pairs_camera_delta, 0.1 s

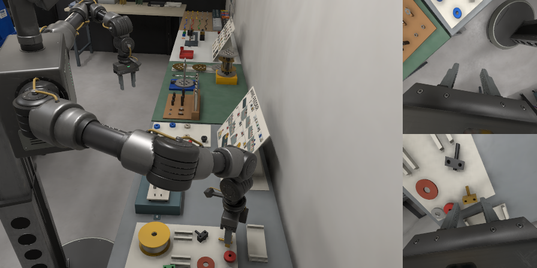R 90 317 988, -4 84 54, 31 -51 81, 48. L -359 -236 1516, -4 84 54, -77 32 -55, 50. Camera 1705, 4 -84 -54

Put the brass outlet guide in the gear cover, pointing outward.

R: position x=+0 y=+1 z=+1 rotation rx=+0.0 ry=+0.0 rz=-0.1 | L: position x=+0 y=+0 z=+0
